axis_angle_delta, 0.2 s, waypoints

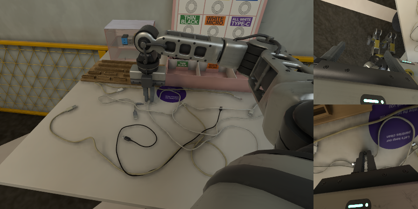R 447 -304 13, 1 0 -100, -72 -69 -1, 9. L 233 330 412, 0 0 -100, 0 -100 0, 110. Base. Head -40 42. Camera 104 -54 363, 57 -48 -67, -64 -77 0

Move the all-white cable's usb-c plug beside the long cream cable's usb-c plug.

right position: 0.0 0.0 0.1; gripper: 0.0
left position: 0.0 0.0 0.0
base: 0.0 0.0 0.0
